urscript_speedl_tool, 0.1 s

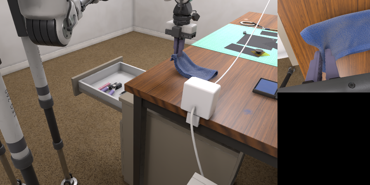R 167 335 846, 0 100 0, 80 0 -60, 8. Camera 1158, 1 53 85, 100 -2 0

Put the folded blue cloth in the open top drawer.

speedl(in_tool([0.039, -0.065, -0.201, 0.00, 0.00, 0.00]), a=5)
rq_move(239)
